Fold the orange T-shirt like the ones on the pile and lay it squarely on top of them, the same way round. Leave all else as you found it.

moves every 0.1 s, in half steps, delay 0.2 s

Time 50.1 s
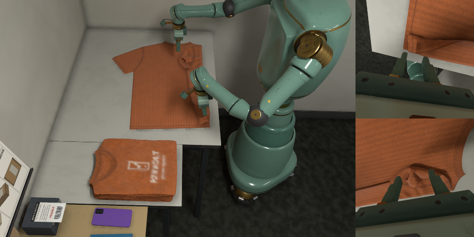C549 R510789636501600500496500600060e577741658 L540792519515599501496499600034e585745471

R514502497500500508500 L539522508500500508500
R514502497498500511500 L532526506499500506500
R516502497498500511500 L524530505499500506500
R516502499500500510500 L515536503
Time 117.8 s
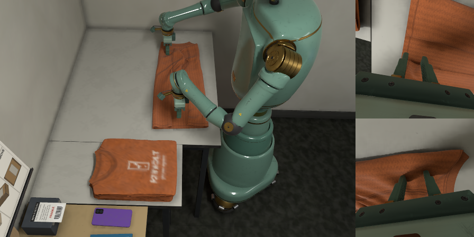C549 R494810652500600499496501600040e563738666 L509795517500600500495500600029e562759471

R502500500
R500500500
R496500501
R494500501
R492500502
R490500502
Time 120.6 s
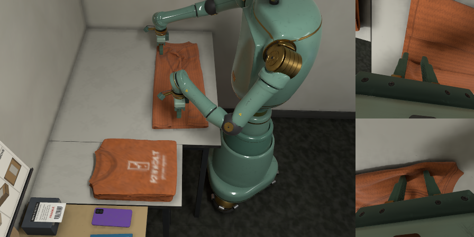C549 R485811654501600499496501600040e555739659 L509795517500600500495500600029e562759471

R490500502
R490500502
R492500502
R490500502
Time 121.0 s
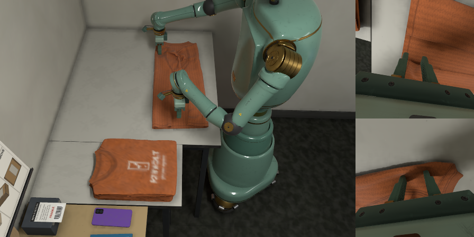C549 R483811654501600499496501600040e553739658 L509795517500600500495500600029e562759471

R490500502
R490500500
R490500502
R490500502
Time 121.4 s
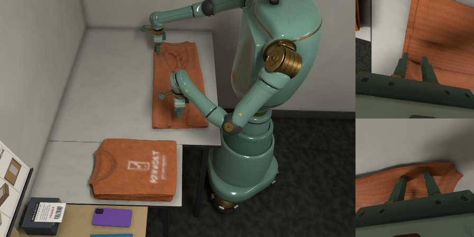C549 R481811655501600499496501600040e551739656 L509795517500600500495500600029e562759471

R492500502
hold
hold
hold
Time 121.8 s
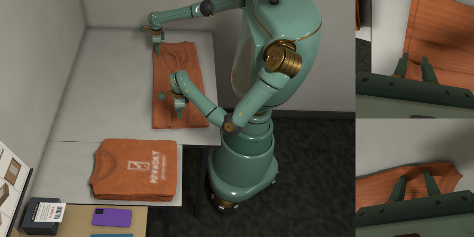C549 R479811655501600499496501600040e549739654 L509795517500600500495500600029e562759471

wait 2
R502482500
R506466501
R513460501
R523464503
R536466505
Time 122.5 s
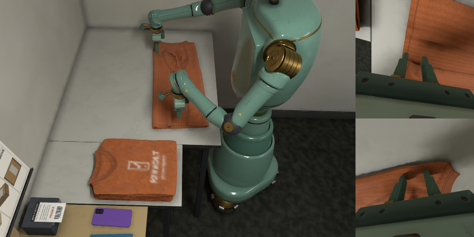C549 R479808655500600499496501600040e550738656 L508795517500600500495500600029e562759471

R548472506
R554482505
R554492503
R558498502
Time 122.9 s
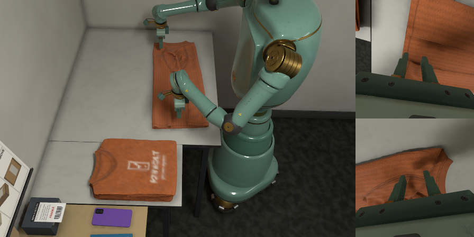C549 R486801656500600499496501600040e557735665 L508795517500600500495500600029e562759471

R562500503
R562500501
R560502502
R560502502
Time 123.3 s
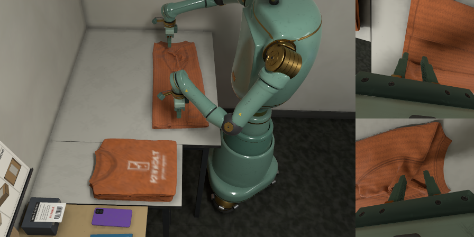C549 R499800657500600500496500600040e568731673 L508795517500600500495500600029e562759471

R560500502
R557508500
R551518501
R541526501
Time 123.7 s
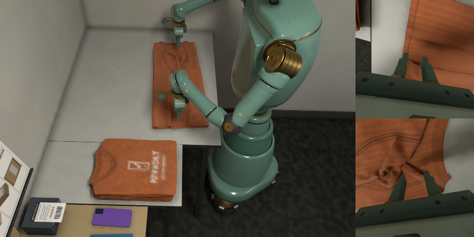C549 R510800657500600499496501600040e577725679 L509795517500600500495500600029e562759471

R531530500
R520534500
R513536501
R506524501
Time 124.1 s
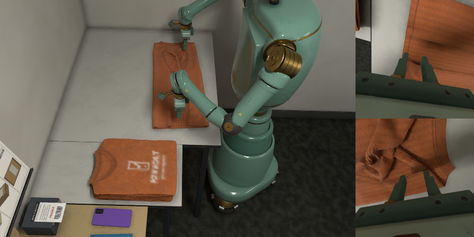C549 R520805658500600499496501600040e582721682 L509795517500600500495500600029e563759471

hold
hold
hold
hold
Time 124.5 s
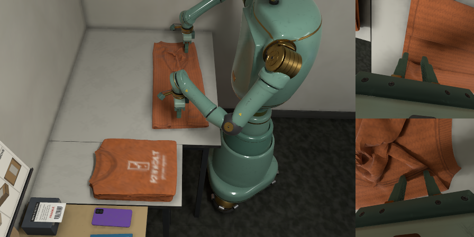C549 R522810658500600499496501600040e583724681 L509795517500600500495500600029e562759471

hold
hold
R500500500
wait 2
R500500500
R502502500
R504502501
R508500500
R510500500
R510500500
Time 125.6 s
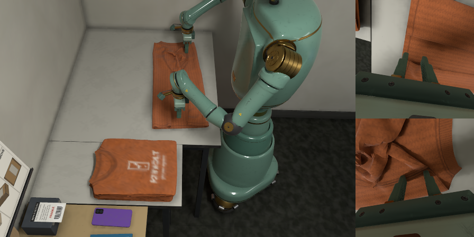C549 R522811658501600499496501600040e583724681 L509795517500600500495500600029e562759471

R510500500
R510500500
R510500500
R510500500
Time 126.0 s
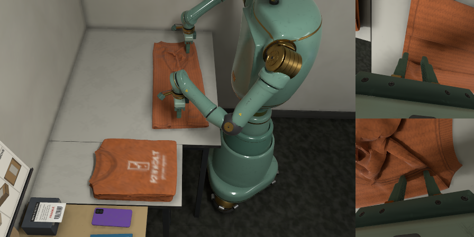C549 R524811658500600499496501600040e584723682 L509795517500600500495500600029e562759471

R510500500
R510500500
R511500502
R511502502
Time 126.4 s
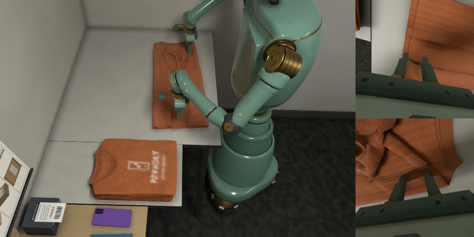C549 R526811658500600499496501600040e584721682 L509795517500600500495500600029e562759471

R508502500
R510500500
R510500500
R510500500
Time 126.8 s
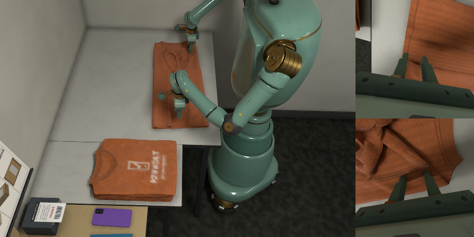C549 R528811658500600499496501600040e585720683 L509795517500600500495500600029e562759471

hold
hold
hold
hold
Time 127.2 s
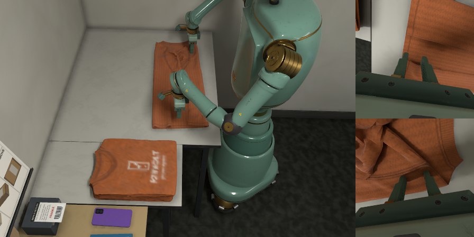C549 R530811658500600499496501600040e586718683 L509795517500600500495500600029e562759471

R502484500502500500500
R502468500
R499458496
R496456493
R491456486
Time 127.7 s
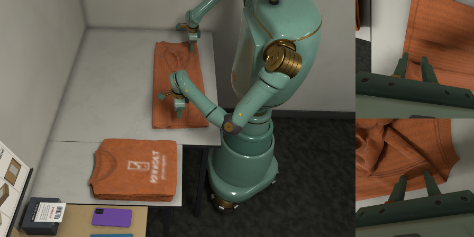C549 R530808658500600500496500600040e586716684 L509795517500600500495500600029e562759471

R486458481
R482462475
R484468475
R490482484
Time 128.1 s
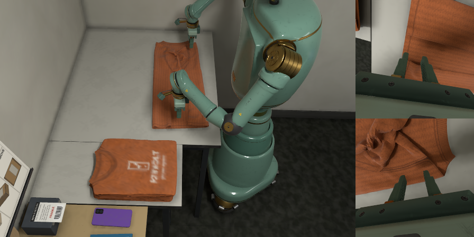C549 R529800656500600500496500600040e585711685 L509795517500600500495500600029e562759471

hold
hold
hold
R483500485500500498470
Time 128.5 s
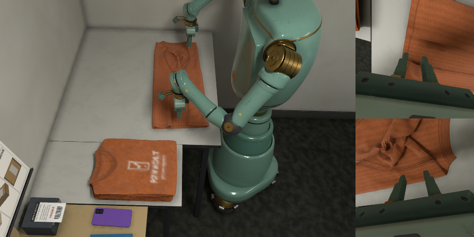C549 R526794652501600500496500600040e583712685 L509795517500600500495500600029e562759471

R463500471
R452502465
R451506463
R452506465
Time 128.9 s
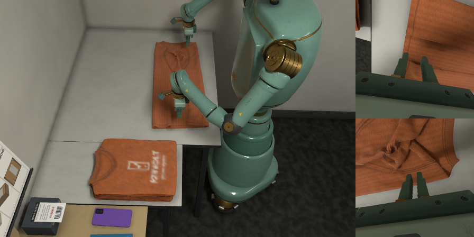C549 R523795650501600500496501600011e581718683 L509795517500600500495500600029e563759471

R454508467
R456522468
R461536471
R476544483
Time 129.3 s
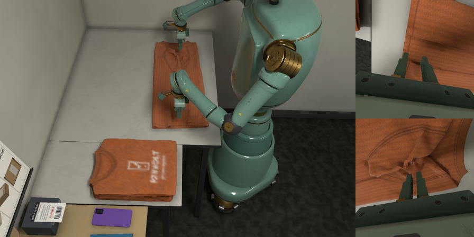C549 R512796642502600500496500600010e573730676 L509795517500600500495500600029e562759471

R493544495
R502528502
R502510502
hold
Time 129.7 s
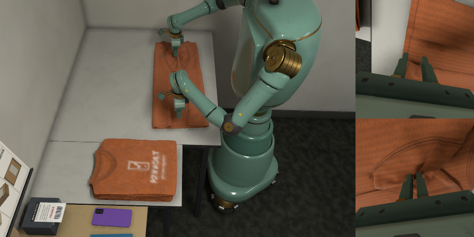C549 R506805638502600500495500600010e569737669 L508795517500600500495500600029e562759471

hold
hold
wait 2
R500504500
R502508500
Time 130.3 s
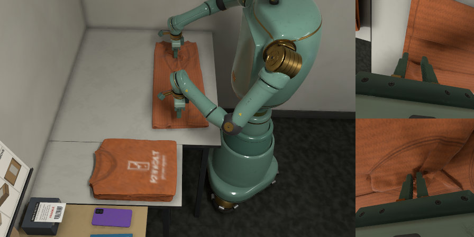C549 R506806638501600500496500600010e569738669 L509795517500600500495500600029e562759471

R502510500498500500500
R502510500
R500510500
R500512500
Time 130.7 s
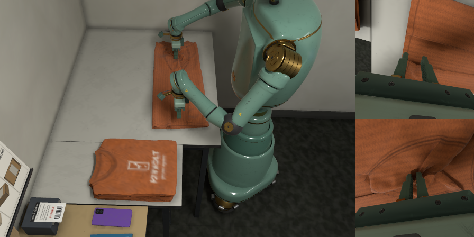C549 R507808638501600499496501600010e569738669 L509795517500600500495500600029e562759471

R500512500
R502512500
R502510500
R500498500
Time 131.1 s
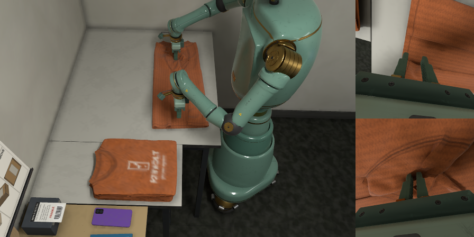C549 R506811638501600499496501600010e569740668 L509795517500600500495500600029e562759471

R502498500
hold
hold
hold
